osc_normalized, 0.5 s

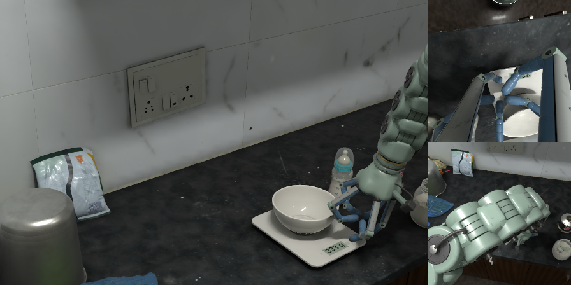R 493 -204 29, 20 11 -97, 86 46 23, 9, tips 0 1 191, 15 -5 133, 9 13 133, -9 13 133, -15 -5 133. Camera -272 813 884, 70 -55 -46, -61 -79 4

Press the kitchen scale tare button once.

[0.001, -0.004, 0.077, 0.000, 0.000, 0.000, 0.89, 0.000, -0.009, 0.004, 0.000, 0.000, 0.000, 0.000, 0.000, 0.000, 0.000, 0.000, 0.000, 0.000, 0.000, 0.000]
